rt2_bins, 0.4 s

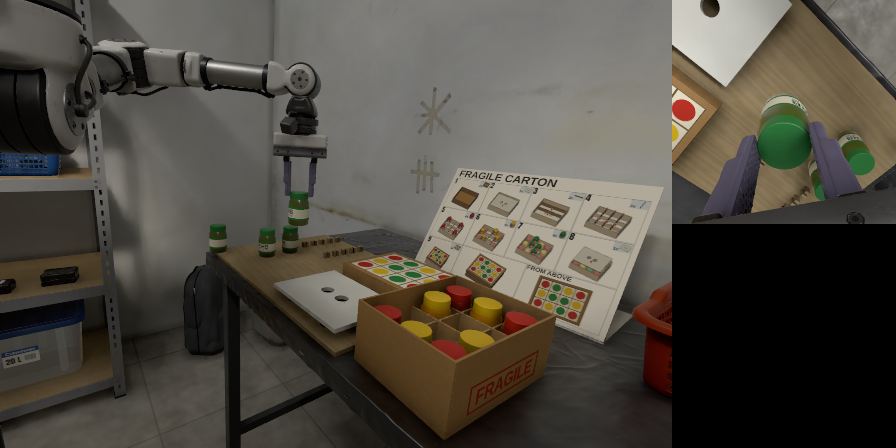R 669 100 204, 0 0 -100, -83 55 0, 39. Base. Camera 300 -546 302, 58 79 -22, 81 -58 6

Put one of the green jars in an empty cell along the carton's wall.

0 128 60 130 128 128 128 255 128 128 128
